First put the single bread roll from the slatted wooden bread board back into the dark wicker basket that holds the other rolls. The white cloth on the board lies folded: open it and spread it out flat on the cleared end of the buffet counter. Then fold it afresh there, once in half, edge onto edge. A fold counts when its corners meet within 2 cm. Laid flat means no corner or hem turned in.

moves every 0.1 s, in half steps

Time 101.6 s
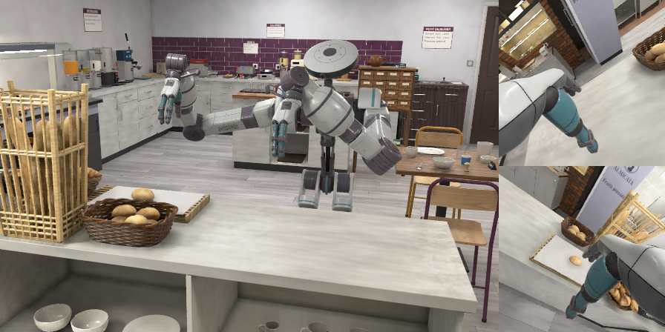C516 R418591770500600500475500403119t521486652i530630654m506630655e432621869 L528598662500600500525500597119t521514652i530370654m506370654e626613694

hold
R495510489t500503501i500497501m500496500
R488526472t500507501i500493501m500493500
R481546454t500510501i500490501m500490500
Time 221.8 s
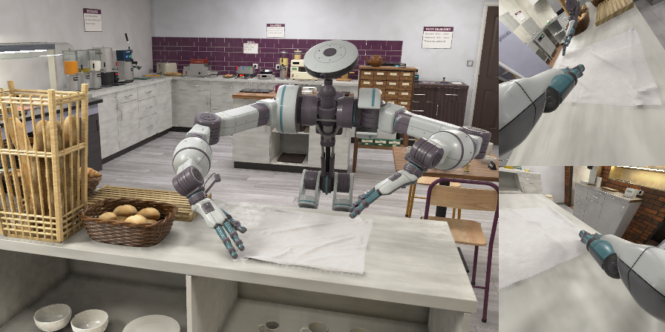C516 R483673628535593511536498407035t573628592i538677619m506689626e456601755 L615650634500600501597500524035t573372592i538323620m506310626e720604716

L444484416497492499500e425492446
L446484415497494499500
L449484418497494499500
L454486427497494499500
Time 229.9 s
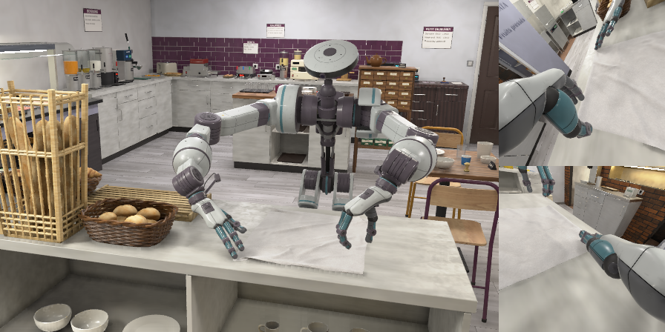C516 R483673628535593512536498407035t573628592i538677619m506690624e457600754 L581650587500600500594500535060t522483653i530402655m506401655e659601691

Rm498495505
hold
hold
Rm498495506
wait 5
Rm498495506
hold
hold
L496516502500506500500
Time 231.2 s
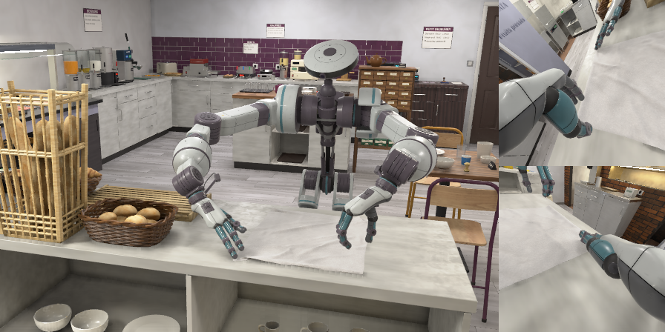C516 R482673628536593511535498407035t573628592i538677619m506690626e456600755 L581650587500600500594500535060t522483653i530402655m506401655e659601691

L493532504500512500500
L489546505500516500500
L489550505500518500500
L489550505502514499500
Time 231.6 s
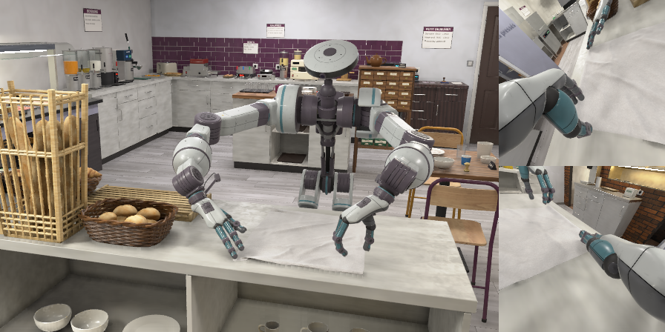C516 R482673628536593511535498407035t573628592i538677619m506689626e456600755 L580658588500600500597500525060t522483653i530402655m506401655e654605691

L493542504
Rm498496505 L496534500500502500500
L497528499
L499516498
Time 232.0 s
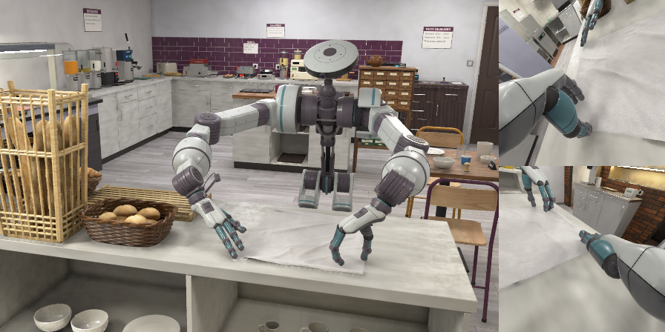C516 R482673628536593511535498407035t573628592i538677619m506690626e456600755 L579665588500600500598500522060t522483653i530402655m506401655e651609691

L500508500
Rm497496504
hold
hold
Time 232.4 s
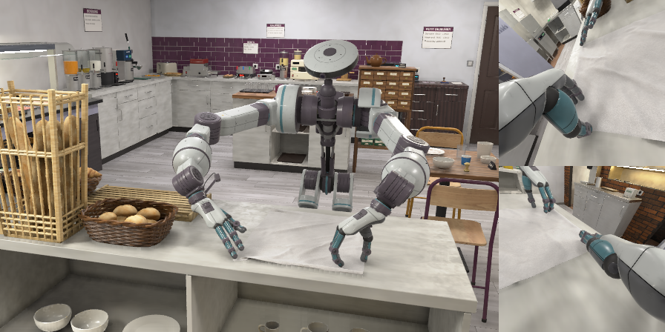C516 R482673628536593511535498407035t573628592i538677619m506689626e456600755 L579666589500600500598500522060t522483653i530402655m506402655e651609691

hold
Rm498496504 L499504498
hold
L500506500m499500500
hold
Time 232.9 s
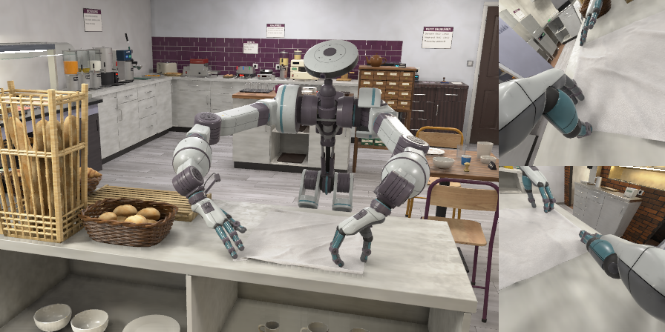C516 R482673628536593511536498407035t573628592i538677619m506690626e457600754 L579666589500600500598500522060t522483653i530402655m506402654e651609691

hold
L499506498t500499500i500502500m500501500
Lt500497500
Lt500490499i500506499m501503499
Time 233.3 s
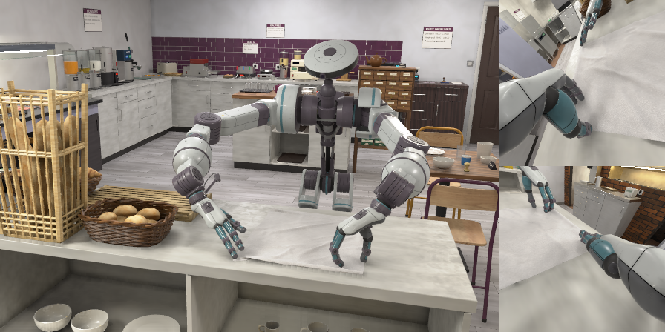C516 R482673628536593511535498407035t573628592i538677619m506690625e457600754 L578666589499600500598501522059t522482653i530402655m505402654e651610691

Lt501483498i500511499m500506499
Lt501481497i500513498m500507499
Lt501484497i500511498m500507499
Lt500489498i500509499m500507500
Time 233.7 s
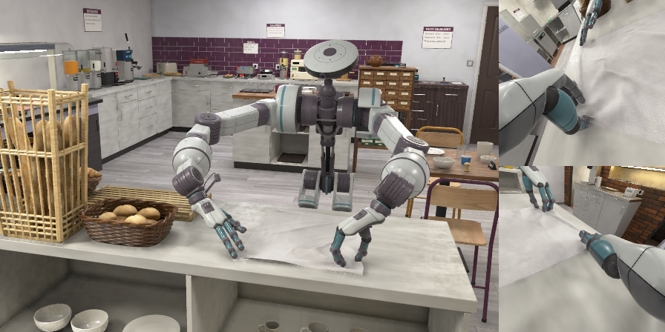C516 R482673628536593511536498407035t573628592i538677619m506690625e457600754 L578666589500600500598500522030t523463651i530415653m506409653e651610691

Li500506500m500506500
Rm498495505 L502504499t500500501i500502501
Lt500503501m500503500
Lt499504502m500503501
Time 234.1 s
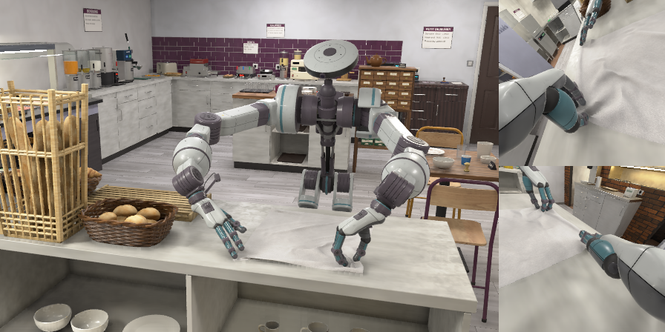C516 R482673628536593511536498407035t573628592i538677619m506689626e457600754 L579666589500600500598500522022t522459651i530419653m506415653e651610691

L499506498t499504502i500499501m500502501
Lt499504502
Lt500504501i500498501m500499501
Lt500506501i500496501m500498501
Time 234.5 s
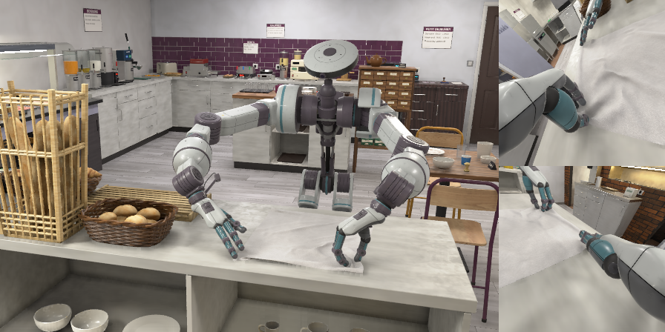C516 R482673628535593511536498407035t573628592i538677619m506689626e457600754 L578666589500600500598500522024t522463653i530419654m506417654e651610691

Rm498496505 Lt500507501i500495501m500497501
Lt500507500m500497500
L499506498t500506500i500495500m500497500
Lm500497500
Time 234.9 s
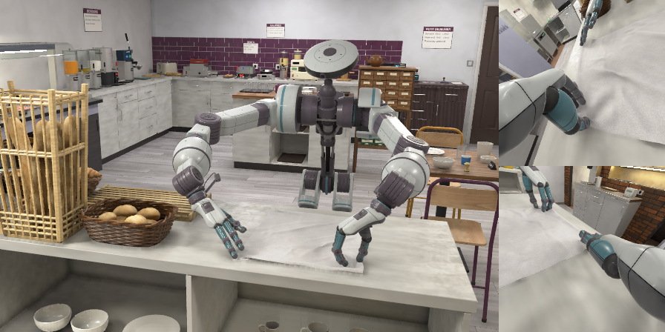C516 R482673628535593511535498407035t573628592i538677619m506689626e456600755 L579666589500600500598500522033t522469653i530416654m506415654e651610691

Rm498496504 L499506498i500495500m500499500
Lt500500501i500498501m500501501
Lt500499500m500501500
Lt500491498i500504499m500502499
Lt501483496i500510498m500505498
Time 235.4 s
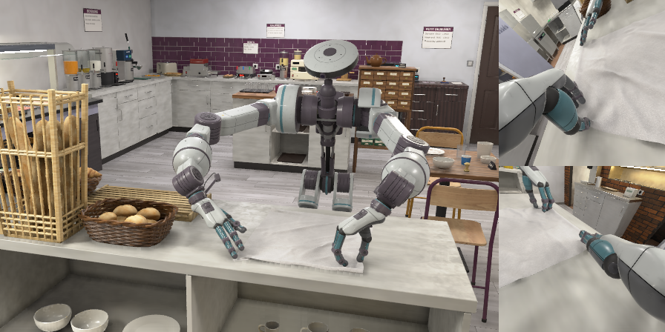C516 R482673628536593511536498407035t573628592i538677619m506689626e457600754 L579666589500600500598500522034t522469653i530414654m506415654e651610691

Lt501481496i500512497m500506498
Lt501487497
Lt501493499i500506499m500504500
Rm498497504 Lt500496499i500504499m500504500
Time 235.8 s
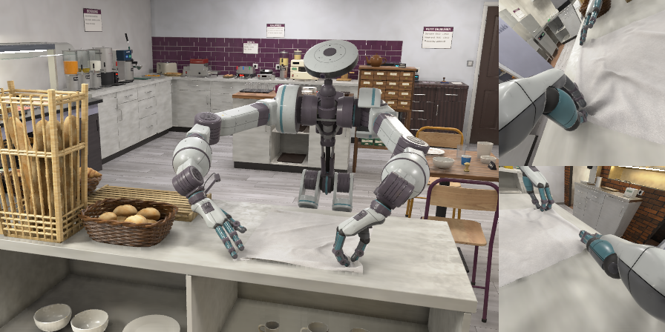C516 R482673628536593511536498407035t573628592i538677619m506689626e456600755 L579667589500600500598500522008t523451649i530425652m506420652e651610691

Lt500497500i500504500
L499504498t500496499i500504499m500504499
Lt500496500i500504500m500503500
L500504500m500503500
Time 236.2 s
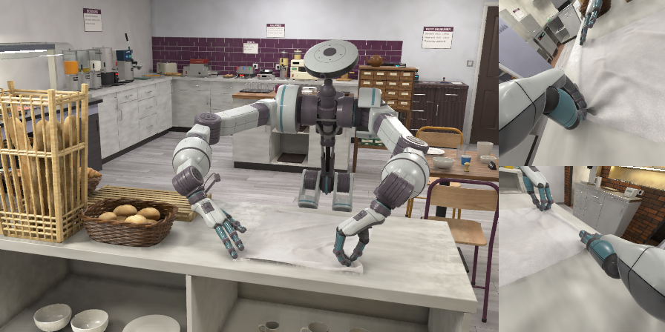C516 R482673628536593511536498407035t573628592i538677619m507690626e456600755 L578667589500600500598500522001t523448649i530429651m506425652e651610691

L502504499
L502506499t500501501i500501501
Lm500502500
Rm497496504 Lt500497499i500503499m500503500
L501508497t500495499i500504499m500504500
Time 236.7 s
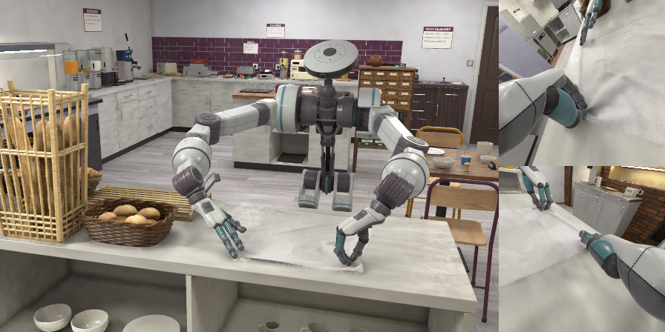C516 R482673628536593511536498407035t573628592i538677619m507690626e457600754 L578666589500600500598500522000t523448650i530431652m506428653e651610691

Lt501493497i500505498m500504499
Lt501493498i500505499
L502506499t501494498i500505499m500503500
hold
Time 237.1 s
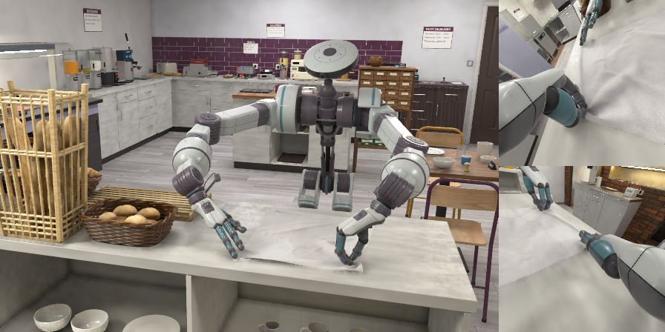C516 R482673628535593511536498407035t573628592i538677619m506690626e457600754 L578667589499600500598500522000t522445649i530432652m506431652e651610691

Lt501493498i500506498m500502500
Li499507498
L499506498
Lt502492498m500501500
Lt502492497i500507497m500502499
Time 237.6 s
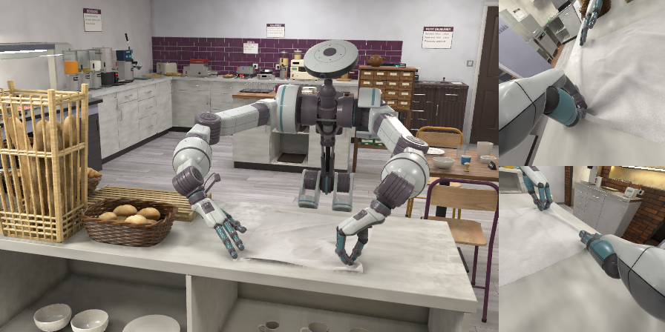C516 R483673628535593512536498407035t573628592i538677619m506690625e457600754 L578666589500600500598500522000t521445650i529432653m506434652e651610691

Li500508497
Lt502491497
hold
L499500498
Rm498495505 L499488498
R500506500 L499472498m500502500
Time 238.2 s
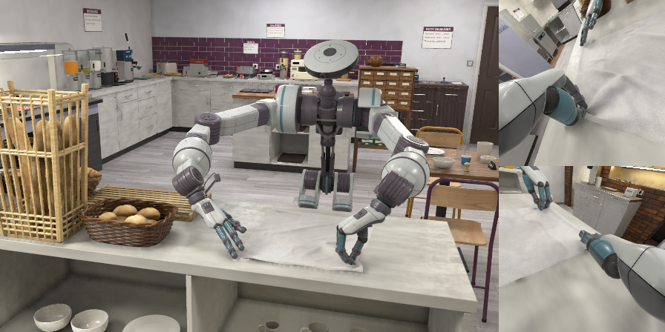C516 R482673628535593511536498407035t573628592i538677619m506689626e456600755 L578666589500600500598500522000t521444650i530432653m506434652e651609691

L498458496
L496452497i500509497
L496450497
Rm498496505 L498460496t501507503i500498501m500499502
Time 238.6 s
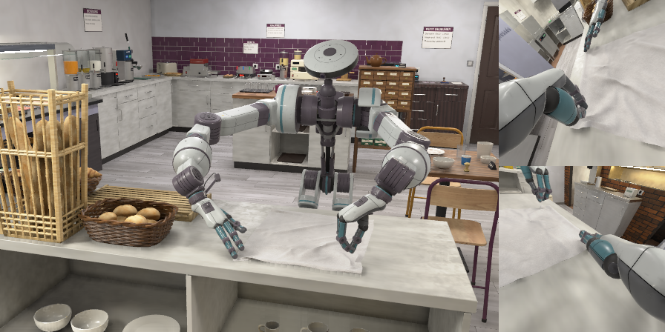C516 R483673628536593511536498407035t573628592i538677619m506689626e457600754 L578656588500600500598500522000t521444650i530432653m506435652e651605691

L499478498t501504503i500501501m500501502
hold
L499502498i500503500
Lt501498500i500501500
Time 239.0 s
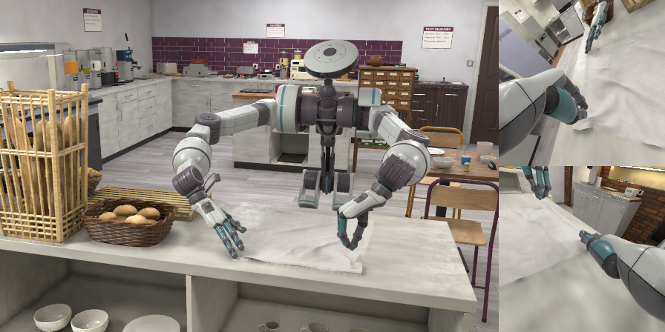C516 R483673628536593511535498407035t573628592i538677619m506689626e456600755 L578653588500600500598500522000t521449653i530433655m506435654e651603691

Rm498496504 Lt501491497i499506498m500503499
R499502498500500500500 Lt502484494i499510496m501506497
Lt502482493i499512495m501506497
R500502500
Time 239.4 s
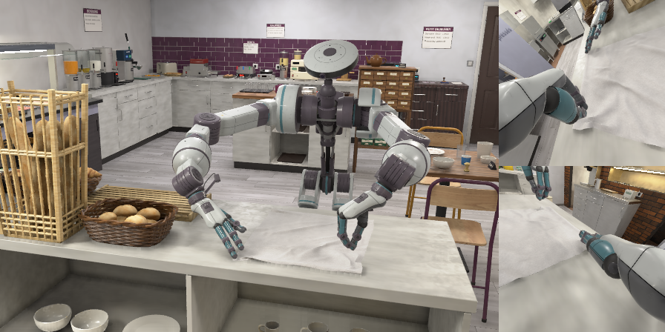C516 R482673628536593510536496407034t573628592i538677619m506688628e456601755 L578653588500600500598500522000t521446652i530434654m506438653e651603691

Lt502485494
Rm499499502 Li500510496m500504498
Rm499499501 Lt502488495i500508497
Rm499499501 Lt517484493i501487503m499495503
Lt541471483i504442501m498459511
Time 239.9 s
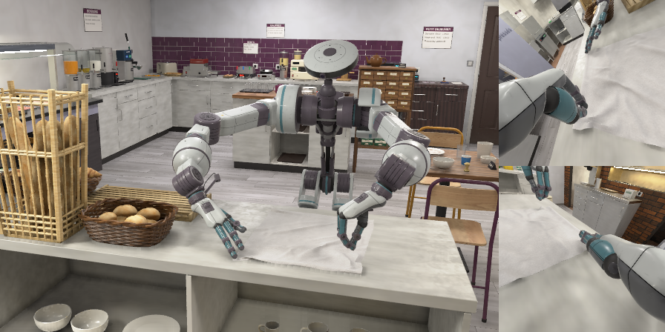C516 R482673628536593510535497407034t573628592i538677619m505689627e456601755 L578653588500600500598500522000t528441650i531425656m506435655e651603691

Rm500499501 Lt553458469i506409482m497410500
Lt542453457i507408462m501389474
Lt513453453m503416464
Rm500500501 Lt498466466
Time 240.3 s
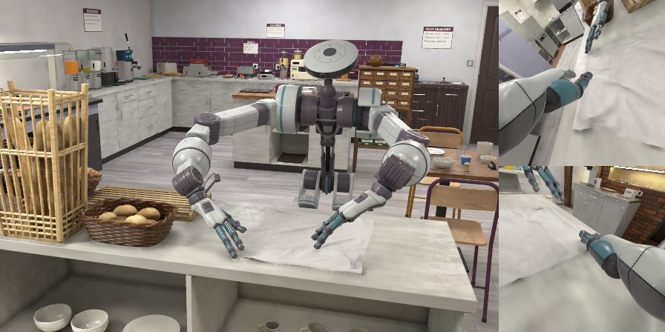C516 R482673628536593510535497407035t573628592i538677619m506689627e456600755 L578653588500600500598500522044t580391609i538329627m505325640e651603691

Lt494482482i500494493m501486487
Rm500499501 Lt496493493i500498497m500495494
Rm500500499 Lt498498499
L500502500500498500500t499498499i500499499
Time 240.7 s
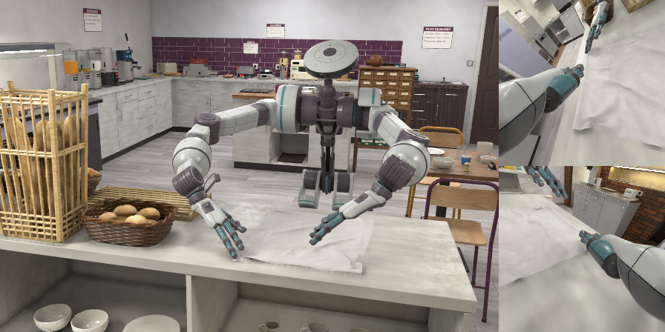C516 R483673628536593511535497407035t573628592i538677619m506690626e456600755 L578653588500600500598500522035t572372590i538322619m506311626e651603691

Rm500499500 L501506502496492502500t500500502i499500500
L502512504496484505500
L505516506493476508500
L505520509491470509500
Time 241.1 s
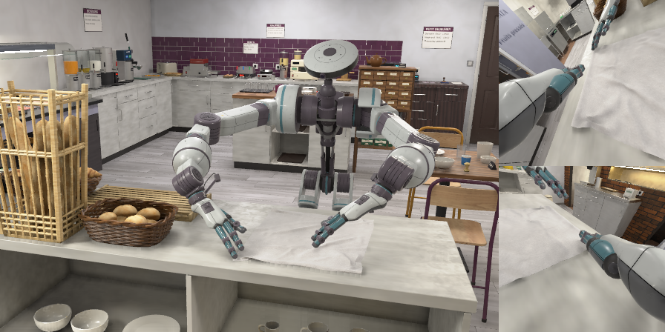C516 R482673628536593511535497407035t573628592i538677619m507689625e456600755 L578656588497600496593504535035t573372592i537323619m506310625e661607692

Rm499499501 L505522511489468510500
L503520510490468512500
Rm499500501 L503520510490466512500t500500499e568512519
L503520510490466512500t500500499e561506518
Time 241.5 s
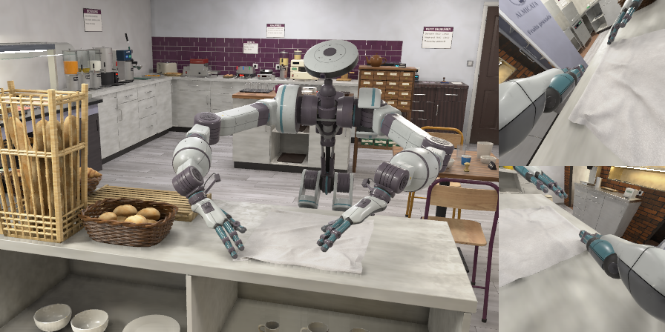C516 R482673628536593511536497407035t573628592i538677619m506690625e456600755 L579659590492599488581514557035t573372592i537323619m506310625e676611696

L504522512489468510500t499500500
L504524512489468510500
L503520510491468509500
L503520510491468509500
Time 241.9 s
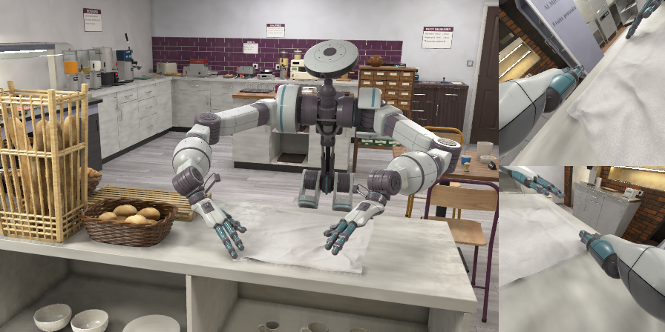C516 R482673628536593511535497407035t573628592i538677619m506690626e456600755 L580664592489597479563523574035t572372592i537323619m506310625e686613699

L503520510489468510500
L501524511489468510500
L502522508491468509500e508536512
L502522508491468509500e501538511
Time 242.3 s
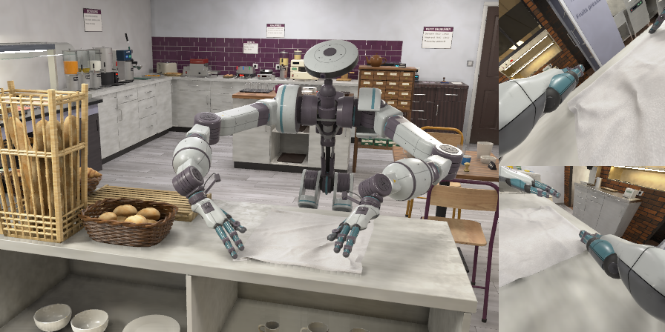C516 R482673628536593511535497407035t573628592i538677619m506690626e456600755 L580668593488595470542532585035t572372592i537323619m506310625e689620702

L502522508490468507500e497542511
Rm500499502 L499524507490470507500e489544510
Rm500499501 L498538501494480505500
L498548492496488502500
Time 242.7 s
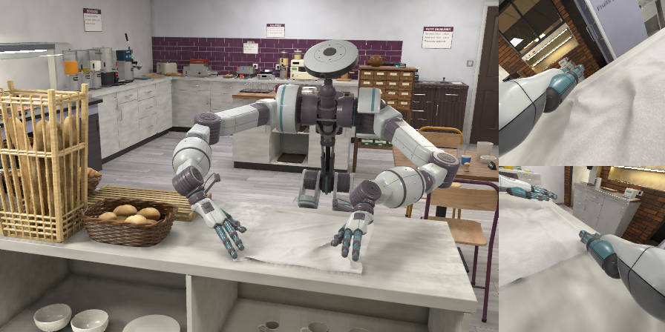C516 R482673628536593511535497407035t573628592i538677619m506689627e456600755 L581674594489592463524539589035t572372592i537323619m506310625e688629704

Rm500501498 L498550487
Rm500501498 L497540490
Rm500503496 L499520494
Rm499503495
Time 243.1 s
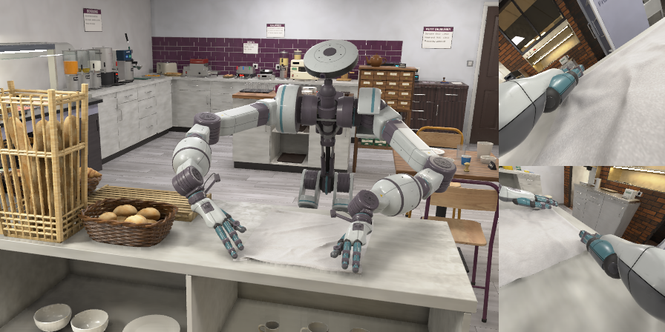C516 R482673628536593510535497406034t573628592i538677619m507688628e456600755 L580681592490592462523539589035t572372592i537323619m506310625e685633705

Rm499503494 L498500501
Rm499502495
Rm499502494 L499504503
Rm499504493 L501512506
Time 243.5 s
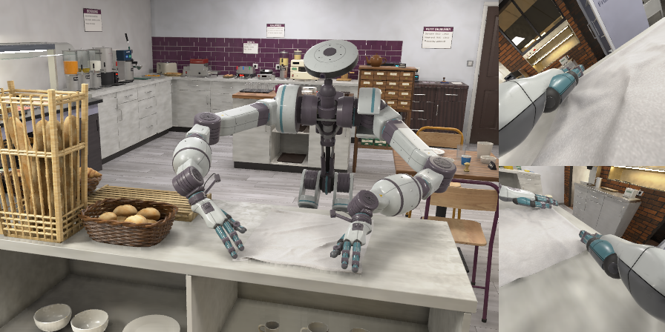C516 R482674628536593511535497407035t573628592i538677619m506690623e456600755 L580681592490592462523539589035t572372592i537323619m506310625e685634705

Rm500500499 L501522511e505508504
Rm500497505 L502526513e505510504
Rm500497505 L501522511e505510506
Rm500498503 L501514506e502506504
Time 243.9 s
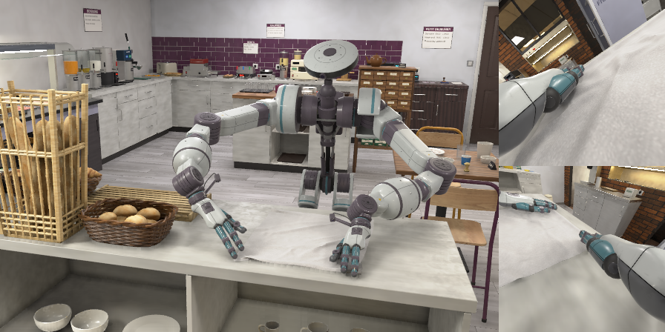C516 R482673628536593511535498407035t573628592i538677619m506690625e456600755 L580686595490592462523539589035t572372592i537323619m506310625e686636706

Rm500500501 Le501502502
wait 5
Rm500499501 L500502500
hold
hold
L502502499
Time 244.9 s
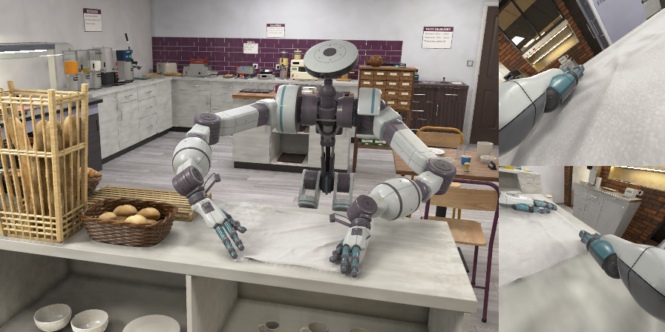C516 R482673628536593511535497407035t573628592i538677619m506690626e456600755 L580686595490592462523539589035t572372592i537322619m506310625e686636706

L501504502m500501501
L502504508
L505502513500498500500
Rm500499501 L505502518m500501502
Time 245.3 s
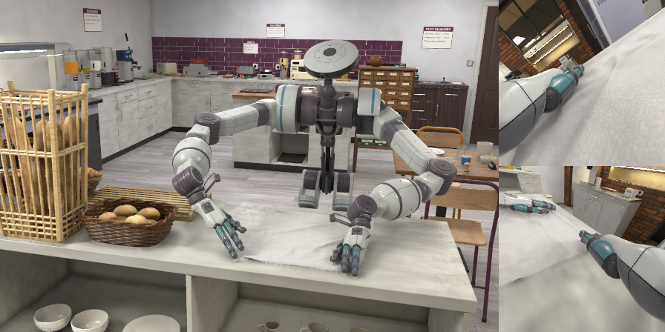C516 R482673628536593511535497407035t573628592i538677619m506690625e456600755 L581687597490592462523540589036t572372592i537322619m506310625e687637707

L505502518
L505502518
L505502518
Rm500499501 L503502519m500501501
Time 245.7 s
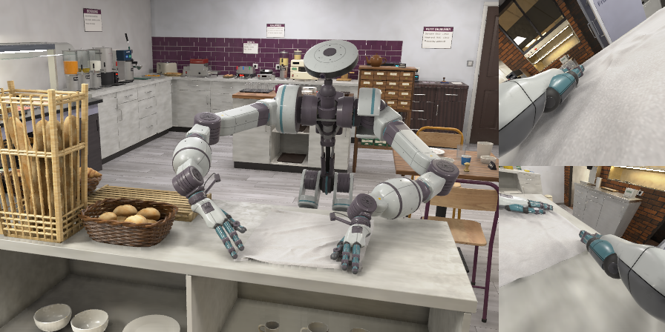C516 R482673628536593511535497407035t573628592i538677619m506690626e456600755 L582687600490592462523540589036t572372592i537322619m506309625e690638708

L504500516i501501501
L504502516
L505502515
L505502518i500501501m500502502
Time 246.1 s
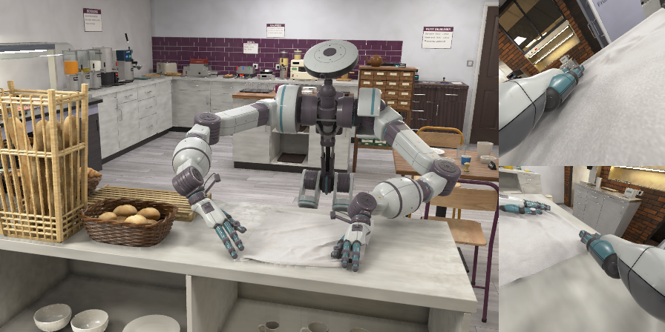C516 R482673628536593511535497407035t573628592i538677619m507689626e456600755 L583687604490592461523540589036t572372592i538322619m506310625e692638710

L504502516
hold
Lm500502502
hold
hold
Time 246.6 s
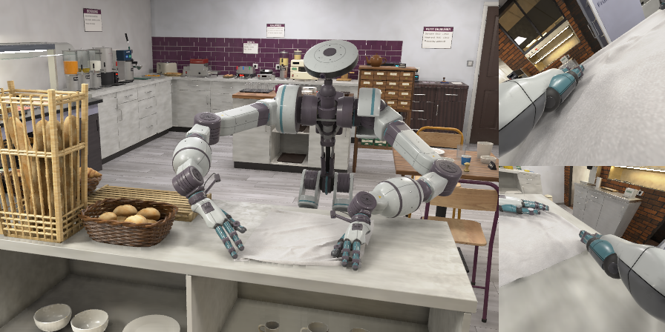C516 R482673628536593511535497407035t573628592i538677619m507689626e456600755 L583687606490592461522540589035t572372592i538323619m506310625e693639710

L500480500i499501502m500502503
L502458499502502499500
L512440496505504497500i499500500m500501501
Rm499500501 L528440497512506496500i500500499m500499499e527446491
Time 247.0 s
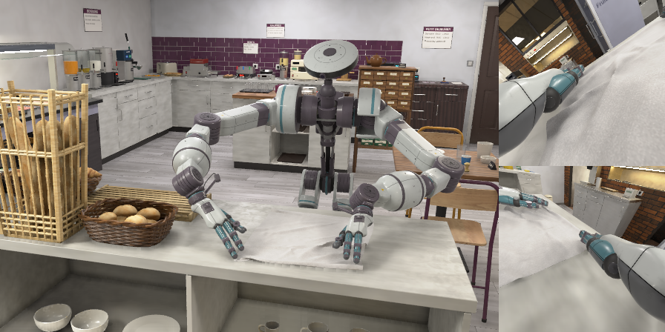C516 R482673628536593511535497407035t573628592i538677619m507689626e456600755 L585678606491593464525537589034t572372592i537323621m506312628e695635709

L548442493519512493500
L563450492525518492500m500499498
Rm499500499 L571450490529518490500m500500499
Rm499501498 L572450492529518490500
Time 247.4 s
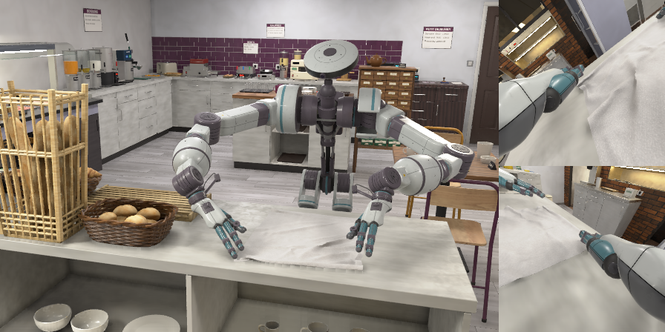C516 R482673628536593511535497407035t573628592i538677619m506690626e456600755 L598667605495598481538520591035t572372592i537323619m506311626e703621708

Rm499500499 L570452491529518490500
Rm500499500 L563456492527518491500
L548464493521514494500e507460496
Rm501499501 L534476496516508496500
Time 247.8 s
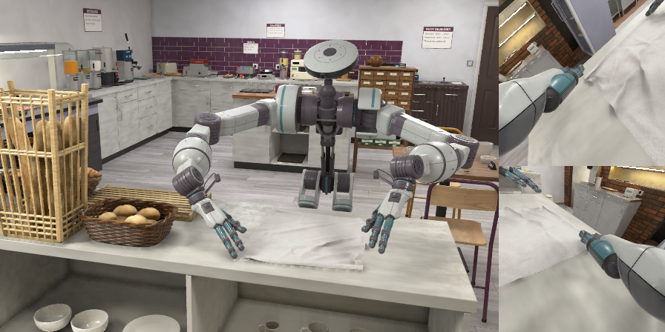C516 R483673628536593511536498407035t573628592i538677619m506690625e456600755 L610659605499600498549502587035t572372592i537323619m506311625e706611708

L517488498508504498500
hold
Rm500500501 L500500500
hold
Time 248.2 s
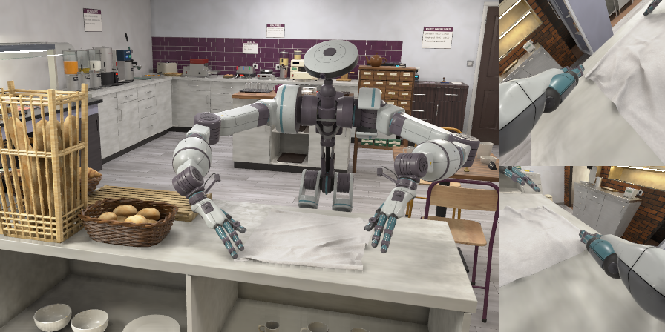C516 R482673628536593511535498407035t573628592i538677619m507690625e456600755 L612658605499600500550500587035t572372592i537323619m506311625e706609708

hold
hold
Rm499499501
hold
L500500500
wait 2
Rm500499501 L507506487498508501500
L514514475497516504500
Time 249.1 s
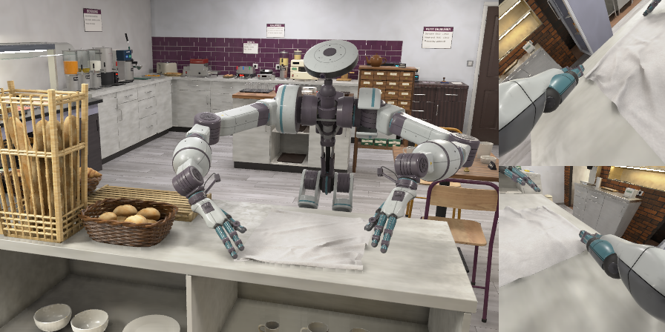C516 R482673628536593511536497407035t573628592i538677619m506690626e456600755 L612658604499600499552501586035t572372592i537323619m506311625e706610708

L524524463496524506500
L530530453493530508500
L534530447491534509500
L534530447491536509500
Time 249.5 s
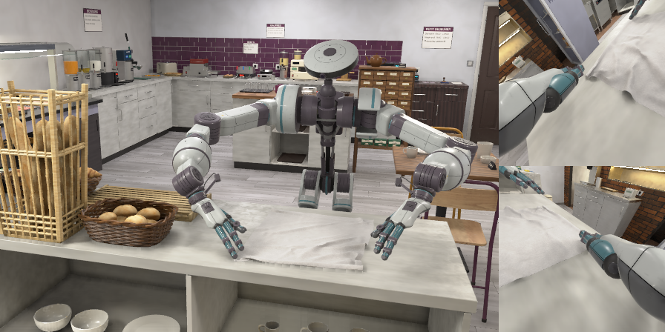C516 R482673628536593511535497407035t573628592i538677619m506689626e456600755 L618664595494600496569507572035t572372592i537323619m506311625e704614707

L532530448491534509500
Rm499499501 L532532448493534508500
L532530448493534508500
L529528451492532506500
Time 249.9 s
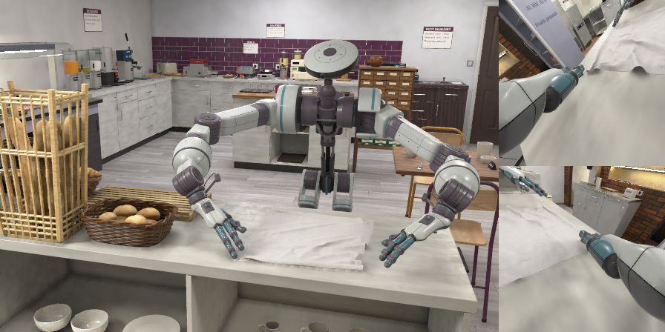C516 R483673628535593511535497407035t573628592i538677619m506689626e456600755 L624670583485599493584516551035t572372592i537323619m506311625e692620703

L523522461493524504500
L515514472496516502500
L507508487497508499500
hold
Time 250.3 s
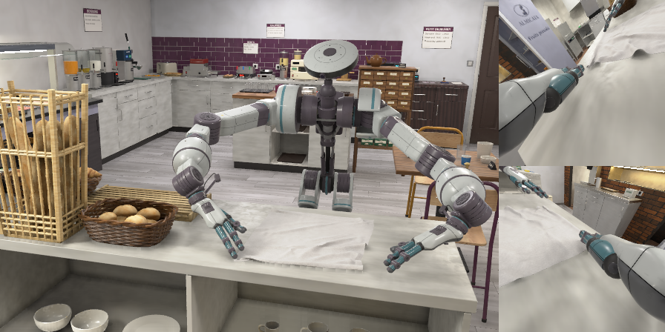C516 R482673628536593511536497407035t573628592i538677619m506689626e456600755 L627673577480598492590521539035t572372592i537323619m506311625e679620698

hold
L502498499
L498498501502500499500
L484492513505500497500
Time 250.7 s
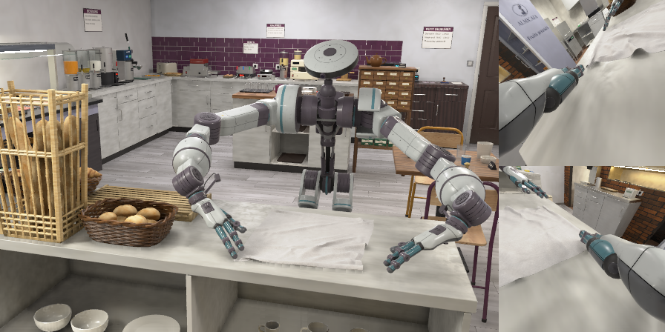C516 R482673628536593511535497407035t573628592i538677619m506689626e456600755 L627673577481598492590520539035t572372592i537323619m506311625e679620698

L468484530511502495500
Rm500500501 L453476544518502491500e514484502
L443474551521502489500e508476498
L444478549520502490500
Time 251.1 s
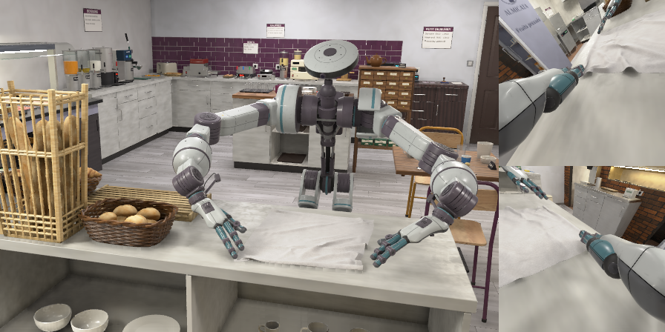C516 R483673628536593511536497407035t573628592i538677619m506690626e456600755 L618669586488599503591510540035t572372592i537323619m506311625e682617698

Rm500501499 L454488542517500494500
Rm500502497 L469508527512500496500
L480524514
L488532506
